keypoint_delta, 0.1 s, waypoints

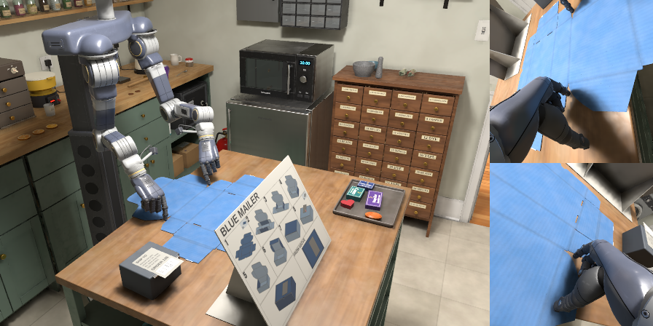R -322 787 1216, -9 99 6, 80 11 -59, 61, tips 15 -5 125, 14 99 125, 6 43 74, -10 40 66, -22 40 60. L -155 786 1472, 14 98 11, -4 -11 99, 61, tips 15 5 125, 15 -98 126, 6 -44 74, -10 -40 66, -22 -39 59. Base. Camera 1685, -1 45 89, 100 2 0

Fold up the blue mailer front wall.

R521503524496499492497500510t500500500i504497501m500501500r500500499l500500500 L484501542498498508499501500t500500500i502497500m500501499r500500500l500500500 B500500500
